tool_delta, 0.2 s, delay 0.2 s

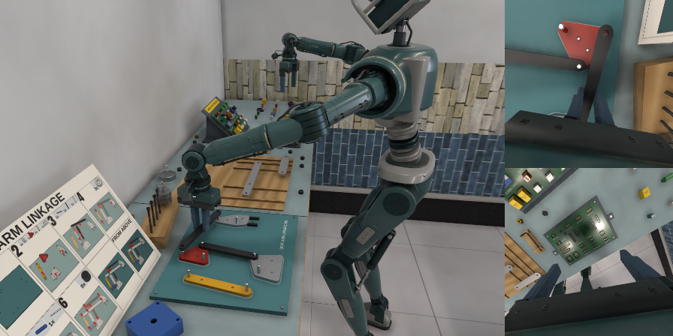R 163 411 1789, 0 100 0, 49 0 87, 110. L -150 598 909, 0 100 -1, -91 0 41, 19. Base. Camera 652, 0 42 91, 100 1 0

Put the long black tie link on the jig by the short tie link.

R500500500 L500500513500499501492
